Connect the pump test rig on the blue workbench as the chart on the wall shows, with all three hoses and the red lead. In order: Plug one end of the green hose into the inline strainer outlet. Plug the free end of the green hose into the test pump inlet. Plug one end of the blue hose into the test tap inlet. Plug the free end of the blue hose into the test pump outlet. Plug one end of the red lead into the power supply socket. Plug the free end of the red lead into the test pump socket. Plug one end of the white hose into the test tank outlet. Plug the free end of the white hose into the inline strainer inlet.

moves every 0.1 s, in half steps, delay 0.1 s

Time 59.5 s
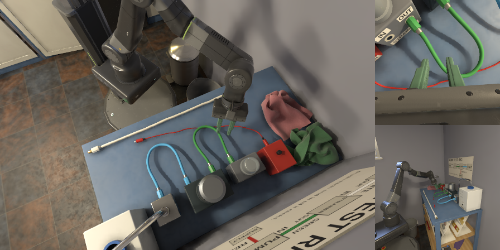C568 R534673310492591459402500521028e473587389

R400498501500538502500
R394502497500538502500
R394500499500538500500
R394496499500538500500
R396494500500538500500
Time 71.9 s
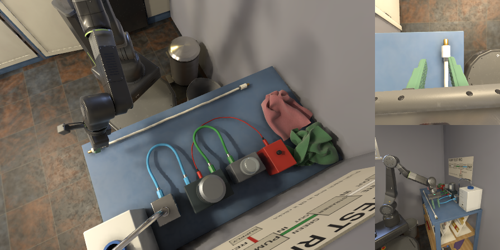C568 R418677298463591480454501589036e434576389

R478512507500512502500
hold
R500498502
R500498502500500500500
hold
R500506502
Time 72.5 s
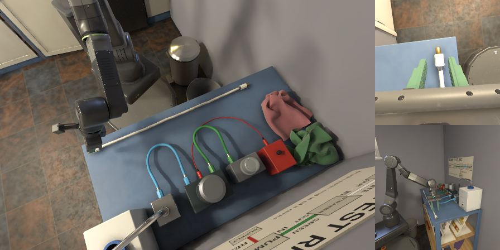C568 R413679299461591483460500592036e433577386

R498520502500498500500
R495538503500496500500
R495558503500494500500
R495560503
R497548503
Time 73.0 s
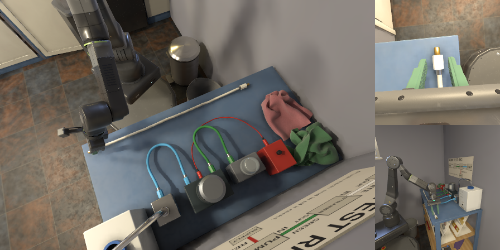C568 R412691300462591483458500591036e434579380

R500528502
hold
hold
hold
hold
R500500502500498500464
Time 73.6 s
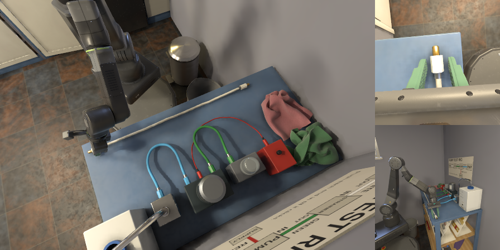C568 R412694300462591482458500591036e434580378

hold
hold
hold
hold
hold
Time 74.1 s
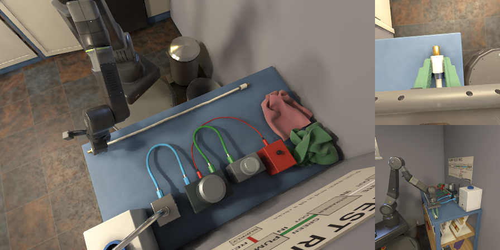C568 R412695300462591482457500590020e434580378

R502490502
R502476502500498500500
R503462497498490500500
R507454487500476500500
R514454481500468500500
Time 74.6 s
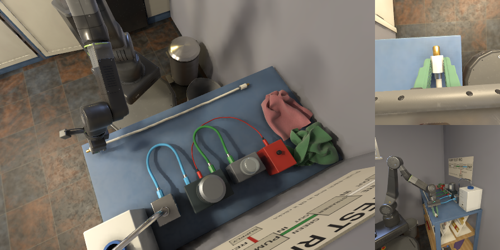C568 R413688298464591479449500586020e433578383

R520460474500466500500
R523468468500464500500
R524480464500462500500
R527490461498462500500
R528496457498464500500
